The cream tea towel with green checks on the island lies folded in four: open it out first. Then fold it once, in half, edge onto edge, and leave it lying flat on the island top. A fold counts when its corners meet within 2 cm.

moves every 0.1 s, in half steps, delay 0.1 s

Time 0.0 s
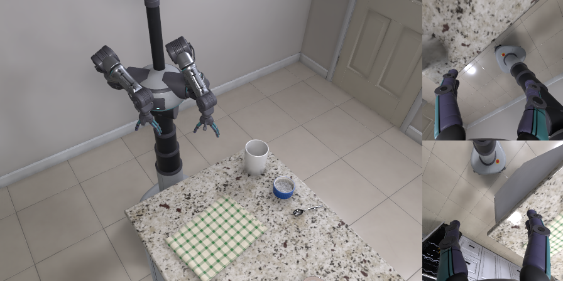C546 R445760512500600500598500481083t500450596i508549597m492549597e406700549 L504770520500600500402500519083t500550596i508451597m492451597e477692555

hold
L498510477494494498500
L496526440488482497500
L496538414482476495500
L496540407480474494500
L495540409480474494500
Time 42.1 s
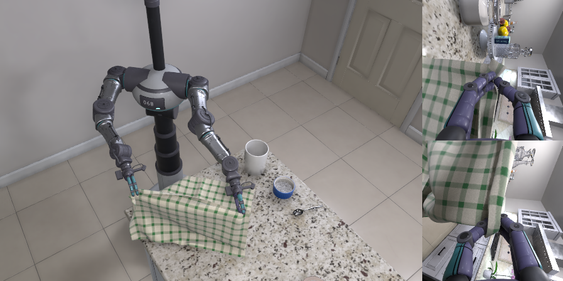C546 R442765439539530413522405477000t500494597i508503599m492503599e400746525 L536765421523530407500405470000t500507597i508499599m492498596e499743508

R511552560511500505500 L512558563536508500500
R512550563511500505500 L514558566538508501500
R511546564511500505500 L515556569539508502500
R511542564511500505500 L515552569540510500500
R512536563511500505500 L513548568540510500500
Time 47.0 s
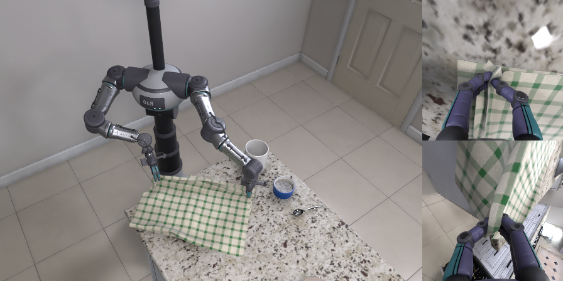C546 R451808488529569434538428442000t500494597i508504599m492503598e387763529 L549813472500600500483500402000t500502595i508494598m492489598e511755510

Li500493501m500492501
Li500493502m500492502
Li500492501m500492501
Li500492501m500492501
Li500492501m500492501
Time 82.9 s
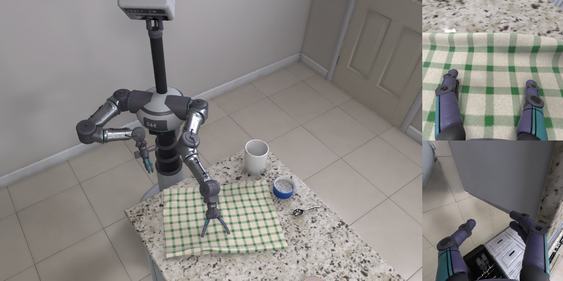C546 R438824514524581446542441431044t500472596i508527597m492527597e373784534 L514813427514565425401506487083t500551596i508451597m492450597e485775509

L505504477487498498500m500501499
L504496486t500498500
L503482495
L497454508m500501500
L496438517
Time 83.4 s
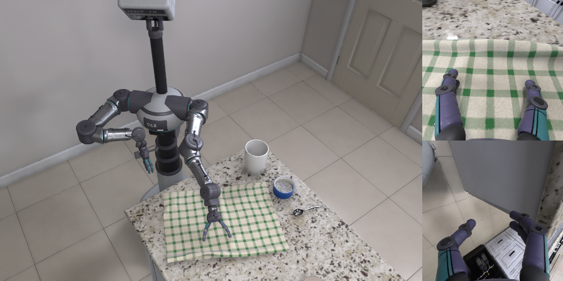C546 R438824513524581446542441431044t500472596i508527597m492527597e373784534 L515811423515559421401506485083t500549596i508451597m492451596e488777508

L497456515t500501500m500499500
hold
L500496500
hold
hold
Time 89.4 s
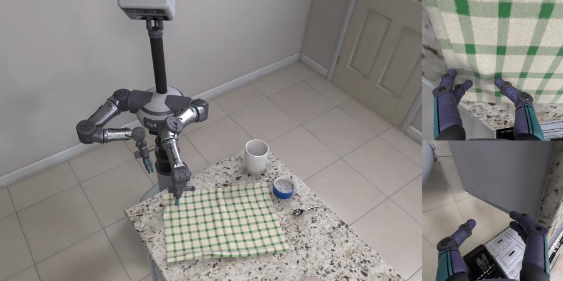C546 R438824514524581446542441431044t500472596i508527597m492527597e373784534 L474813463485599497509499400037t500508596i508450596m492471597e467762518

Lm500520499
Lm500519498
hold
hold
hold
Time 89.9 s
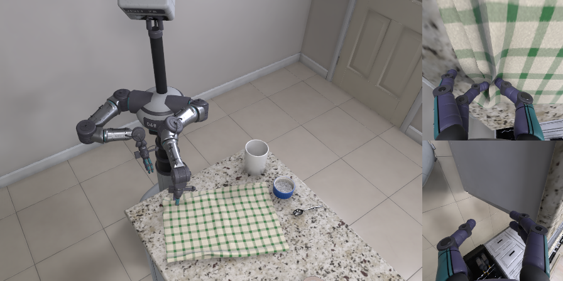C546 R438824514524581446542441431044t500472596i508527597m492527597e373784534 L474814463485599497509498400026t500508595i508450596m492493596e467762518

hold
hold
hold
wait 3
L500498500
L499490502
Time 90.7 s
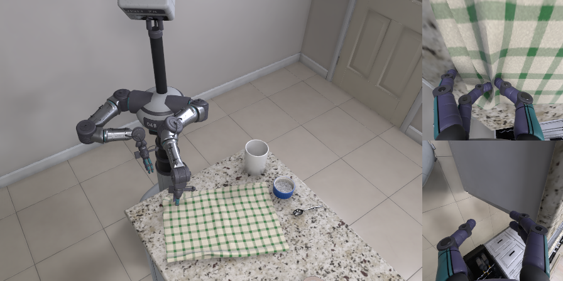C546 R438824514524581446542441431044t500472596i508527597m492527597e373784534 L474814463485599497509498400024t500507595i508449596m492496596e467762518

L499482504
L499478509
L498484513e500476512
L498490518e500470514
L498498518e498476513
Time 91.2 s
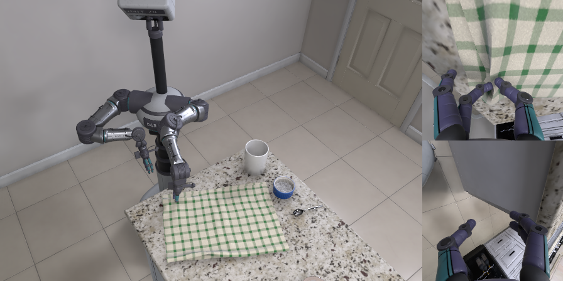C546 R438824514524581446542441431044t500472596i508527597m492527597e373784534 L473810465485599497509498400024t500508596i508449596m492497596e466759519

L498504518e498480511
hold
L499500504
hold
hold
L499496509
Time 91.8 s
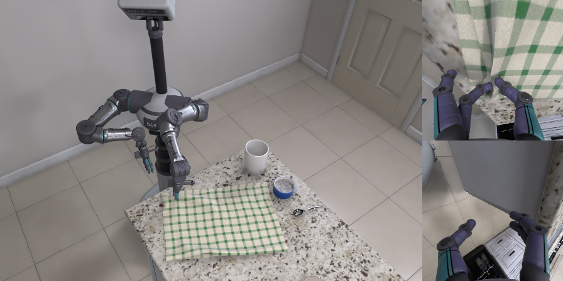C546 R438824514524581446542441431044t500472596i508527597m492527597e373784534 L473810468485599497509498400024t500508596i508449596m492497596e466755522

L498494518e501478513
L497494522e505472515
L499496521e503478514
L498498513e499488509
hold
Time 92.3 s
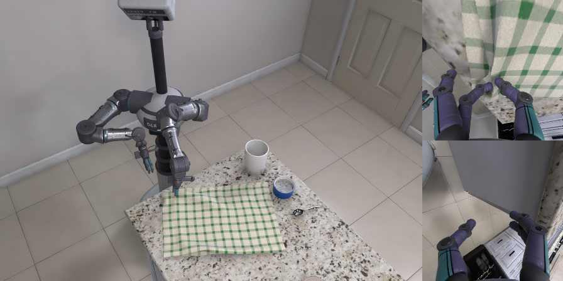C546 R438824514524581446542441431044t500472596i508527597m492527597e373784534 L473809472485599497509498400024t500508596i508449596m492497596e466750525

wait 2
L500500500
hold
L498500499509500501500
L499500497523500501500
L501502496533500500500
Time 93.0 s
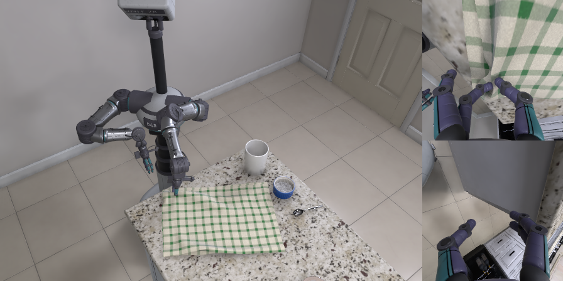C546 R438824514524581446542441431044t500472596i508527597m492527597e373784534 L472809472485599502509503400024t500508596i508449596m492497596e466750524

L503504495536500500500e528550456
L504506498533500500500e513568461
L503508499526500500500e502572471
L497508501519502500500e496574481
L495510504502504497500
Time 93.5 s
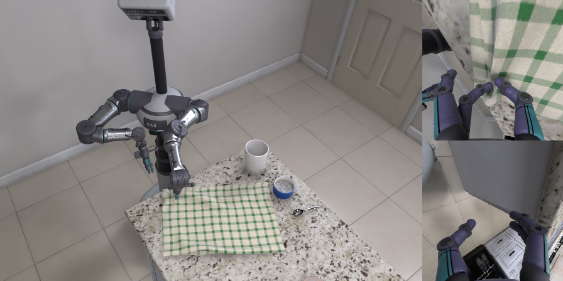C546 R438824514524581446542441431044t500472596i508527597m492527597e373784534 L473811472485594529509531405024t500508596i508449596m492497596e471764515

L498510506486502493500e467484521
L502508508474500492500e476434532
L499510509472502491500e488422537
L497508508471502490500e493432536
L496508507471502490500e494446534
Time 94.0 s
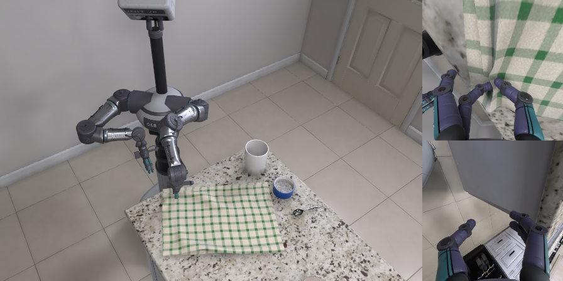C546 R438824514524581446542441431044t500472596i508527597m492527597e373784534 L473813473491599514509514401023t500507595i508449596m492496596e466759519

L497508505481500492500e496470521
L499506502492500497500
L500506500
hold
hold
Lt500503501m500495501
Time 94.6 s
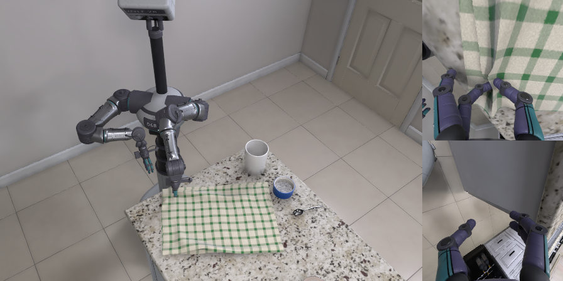C546 R438824514524581446542441431044t500472596i508527597m492527597e373784534 L472814474495600501509502400023t500506595i508449596m492496596e465751524

Lm500483501
Lm500479503
Lm500477502
Lm500476501
Lm500477501
hold
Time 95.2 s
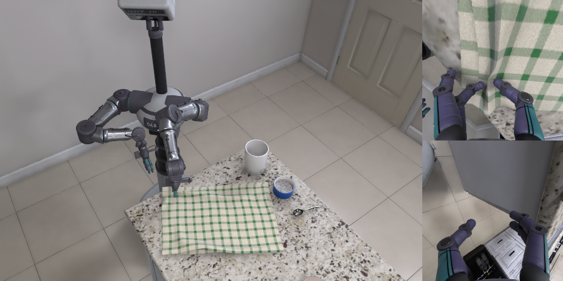C546 R438824514524581446542441431044t500472596i508527597m492527597e373784534 L472814474495600501509502400030t500507595i508449596m492483596e465751524

hold
hold
hold
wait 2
L502490501501500498500t500525501i500521502m500500501e504494501
L504476501t500533500i500518502m500497501e509484504
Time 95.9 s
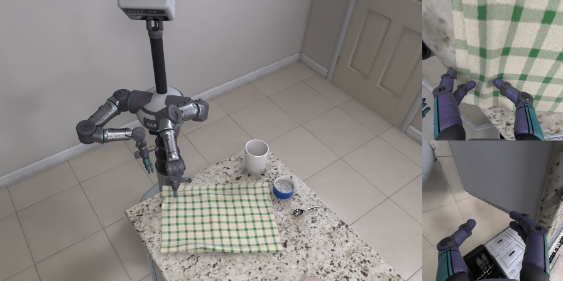C546 R438824514524581446542441431044t500472596i508527597m492527597e373784534 L472814474495600502509502400035t500507595i508449596m492473596e466751524

L517472499500500493500t500525499i500517500e511484505
L532476499500500488500t500508499
L546484499502500487500t500498500i500503499
L553494499503500485500
L555502500503500485500
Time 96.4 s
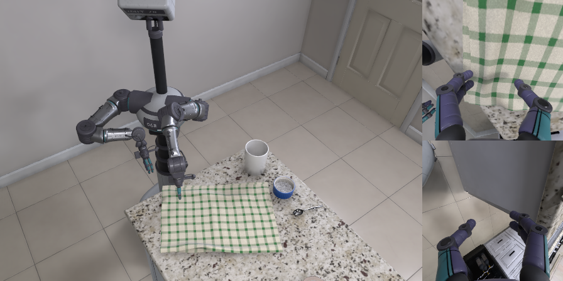C546 R438824514524581446542441431044t500472596i508527597m492527597e373784534 L478808474503600503508503400053t500534595i508470597m492470597e468749525

L549508498502502487500
L530518498
L510526499
L502524501
L499518502
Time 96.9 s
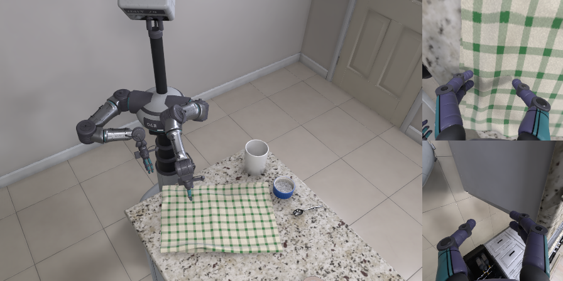C546 R438824514524581446542441431044t500472596i508527597m492527597e373784534 L488812473511599504508503400051t500532596i508470597m492470597e470750522

L500510500
hold
hold
Lt500499501
Lt500502500i500493500m500493500
Li500488500m500488500
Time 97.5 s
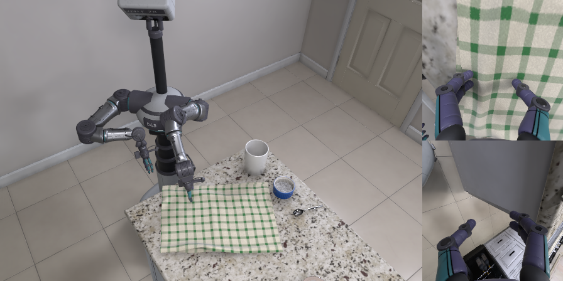C546 R438824514524581446542441431044t500472596i508527597m492527597e373784534 L488813473511599504508503400050t500531596i508470597m492470597e470751522

Li500488500
Li500490499m500490500
L499506502m500490500
Lm500490500
Li500498500
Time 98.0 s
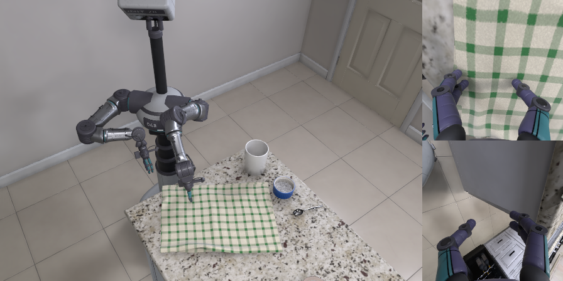C546 R438824514524581446542441431044t500472596i508527597m492527597e373784534 L488813473511599504508503400061t500531596i508455597m492462597e470751522

hold
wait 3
L501478496496510495500t500510501i500504500m500497499
L504454491494524491500t500520499i500500501m500493498
L508454484490532489500t500518499i500496500m500492498
L512472474489534488500t500511500m500494500
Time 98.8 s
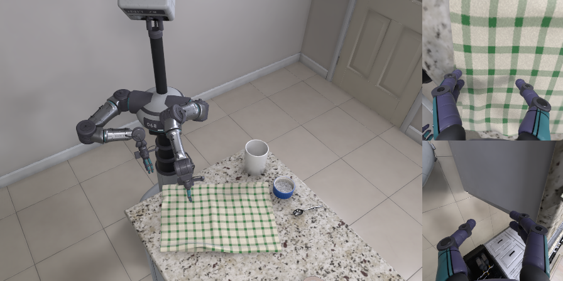C546 R438824514524581446542441431044t500472596i508527597m492527597e373784534 L489809472515599501500501400073t500540596i508456597m492457597e470749523

L516488468490534486500t500503500m500497500
L520496465490534486500
L521496464489536488500
L521498464490536489500
L520498465492536487500
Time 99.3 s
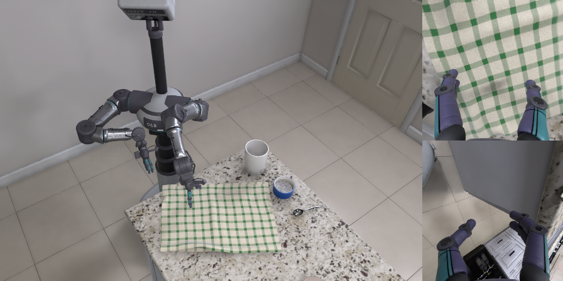C546 R438824514524581446542441431044t500472596i508527597m492527597e373784534 L493805463524596485468494406083t500550596i508450597m492451597e472749522

L520498465490536486500
L520498463490536486500
L520498463489534488500
L521498464489534488500
L520500465490536486500
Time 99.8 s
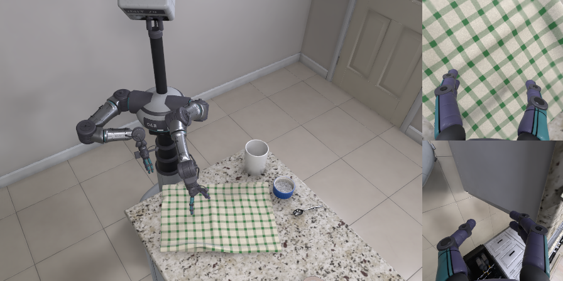C546 R438824514524581446542441431044t500472596i508527597m492527597e373784534 L499804453527591468438492422083t500550596i508450597m492451597e476751519

L521498464490536486500
L521498464490534489500
L523498465490534489500
L523498465490536486500
L521498464490536486500
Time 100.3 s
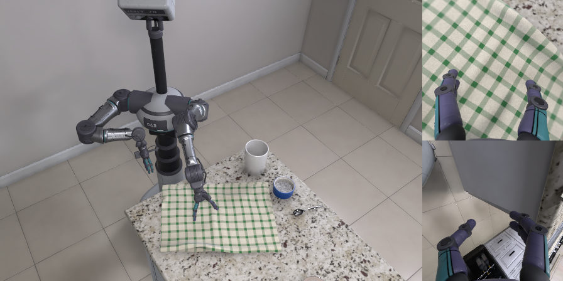C546 R438824514524581446542441431044t500472596i508527597m492527597e373784534 L505804443524584452415494447083t500550596i508450597m492451597e483752516

L519500464489536488500
L519508467490534489500
L518518469490532489500
L512530474492528490500
L506542483494522491500
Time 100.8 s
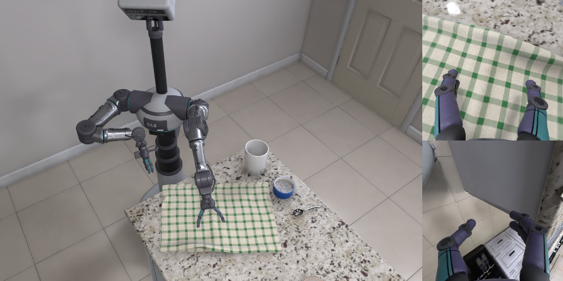C546 R438824514524581446542441431044t500472596i508527597m492527597e373784534 L510806434516577438403502477083t500550596i508450597m492451597e494757513

L501540491496512495500
L499528494497506498500
L502514489491502499500
L505506482485500497500
L506506476482500498500t500499501
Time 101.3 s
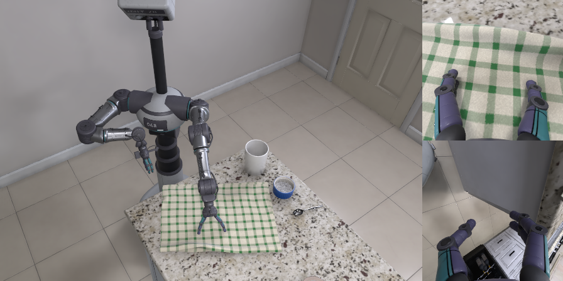C546 R438824514524581446542441431044t500472596i508527597m492527597e373784534 L510814430512572432401506488083t500551595i508450597m492450596e497763511

L508506474481500497500
L506504476481500497500t500498501m500501501
L506506476481502497500
L506506476481502497500
L505504477483500496500t500498501m500502501
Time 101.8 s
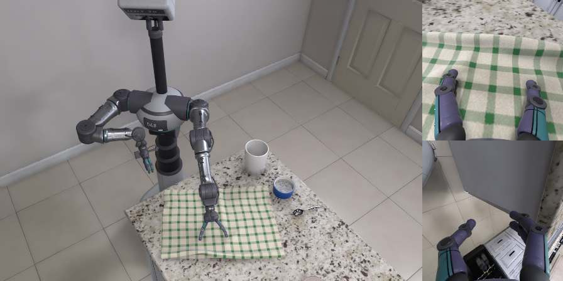C546 R438824514524581446542441431044t500472596i508527597m492527597e373784534 L512814424513559420401506488083t500551596i508450597m492449596e499768509

L504504483489500498500t500498501
Lm500503501
Lt500498501
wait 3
Lt500497501
hold
L501504503
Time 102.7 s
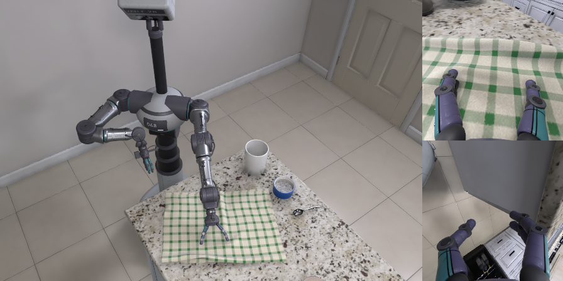C546 R438824514524581446542441431044t500472596i508527597m492527597e373784534 L513814420514551415401507488083t500550596i508450597m492450597e499773508

L500504507
L498504511
L498504513
L498504511t500499501m500502501
hold
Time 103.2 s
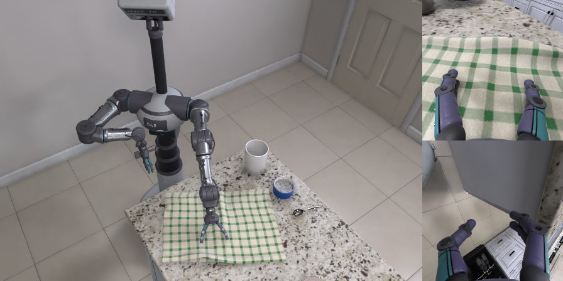C546 R438824514524581446542441431044t500472596i508527597m492527597e373784534 L512814422514551415401506488083t500548597i508450597m492451597e499770509

Lt500501500
L501506503
hold
Lt500501499m500501500
Lt500501499
Lt500502499
L498490506504500501500
L497466512509500501500
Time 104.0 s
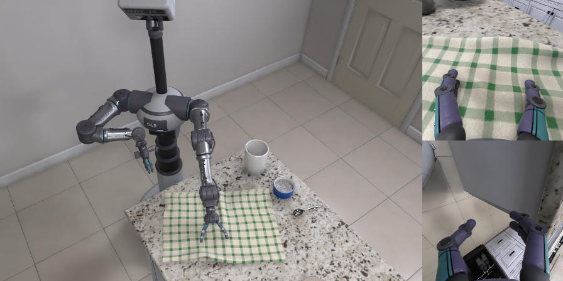C546 R438824514524581446542441431044t500472596i508527597m492527597e373784534 L512814422514551415401507488083t500549596i508450597m492451597e499769509

L486452525518500502500m500499500
L468458546526498505500
L455474566530498505500t500499500
L448488576533498505500
L443494580534500506500
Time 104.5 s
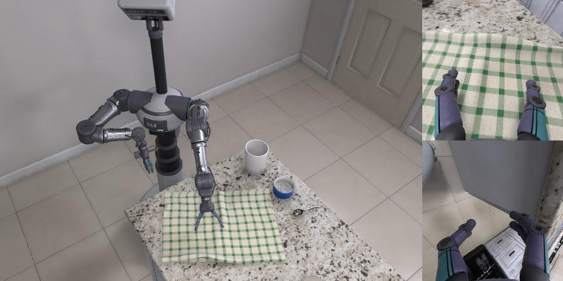C546 R438824514524581446542441431044t500472596i508527597m492527597e373784534 L506805432512566426401506488083t500551596i508450597m492451597e494754514

L440496580534500506500
L439496579534498506500
L441496579534498506500
L446502575533498507500
L452512569530500505500
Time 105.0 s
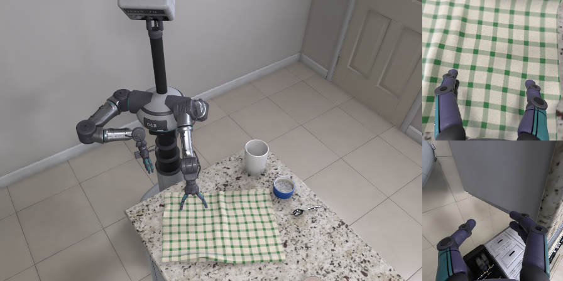C546 R438824514524581446542441431044t500472596i508527597m492527597e373784534 L491804454509586450401504489083t500550596i508450597m492451597e482742524

L465524554526500505500
L481536533517500504500
L495540516509500501500
L498532506
L494520501502498501500
